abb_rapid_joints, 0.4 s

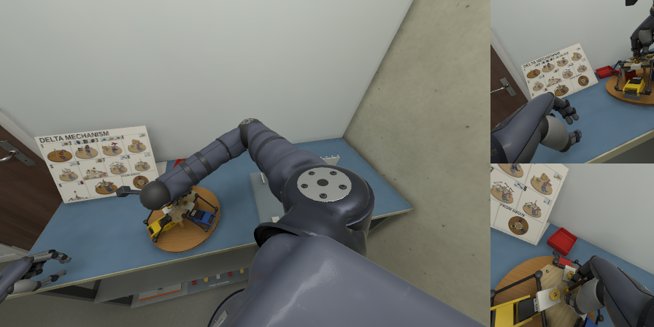R joints 71 40 -93 116 39 -105 134, 493 -196 124, 9 6 -99, 55 -84 0, 2, tips 14 34 124, 17 58 125, 7 45 63, -10 42 56, -22 42 51. L joints 44 39 -51 74 106 -44 -40, 611 145 101, -1 -47 -88, -68 65 -34, 16, tips 15 -31 124, 24 -62 125, 6 -63 126, -10 -40 66, -21 -39 59. Torso joints 799. Base. Head -55 46. Camera 95 -66 662, 40 -58 -72, -82 -57 0
T_ROB_R: MoveAbsJ [70.8,40.5,-92.9,116.0,39.3,-104.5,134.1], vmax, fine, tool0;
T_ROB_R: g_MoveTo 2.5;
T_ROB_R: Set_thumb [13.6,34.1,123.8];
T_ROB_R: Set_index [16.5,57.9,125.1];
T_ROB_R: Set_middle [6.7,45.2,62.9];
T_ROB_R: Set_ring [-9.9,42.3,56.0];
T_ROB_R: Set_little [-21.9,41.9,51.0];
T_ROB_L: MoveAbsJ [44.1,39.3,-51.1,73.9,106.0,-44.4,-40.0], vmax, fine, tool0;
T_ROB_L: g_MoveTo 16.1;
T_ROB_L: Set_thumb [15.2,-31.4,124.2];
T_ROB_L: Set_index [23.7,-62.4,125.2];
T_ROB_L: Set_middle [6.0,-62.7,125.5];
T_ROB_L: Set_ring [-9.9,-40.4,66.1];
T_ROB_L: Set_little [-21.5,-39.1,59.3];
Set_torso [798.6];
Set_base [0.0,0.0,0.0];
Set_head [-55.5,45.7];

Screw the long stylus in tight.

T_ROB_R: MoveAbsJ [73.5,31.7,-93.4,104.2,55.0,-115.5,159.3], vmax, fine, tool0;
T_ROB_R: g_MoveTo 0.0;
T_ROB_R: Set_thumb [17.9,45.2,120.8];
T_ROB_R: Set_index [17.7,49.2,122.2];
T_ROB_R: Set_middle [6.6,44.7,63.1];
T_ROB_R: Set_ring [-10.0,42.9,56.0];
T_ROB_R: Set_little [-21.4,41.8,51.1];
T_ROB_L: MoveAbsJ [44.2,39.2,-51.2,73.9,105.9,-44.3,-39.8], vmax, fine, tool0;
T_ROB_L: g_MoveTo 16.7;
T_ROB_L: Set_thumb [15.1,-30.9,124.5];
T_ROB_L: Set_index [23.7,-63.1,124.9];
T_ROB_L: Set_ring [-10.1,-40.4,65.7];
T_ROB_L: Set_little [-21.2,-39.2,59.2];
Set_base [0.1,0.0,0.0];
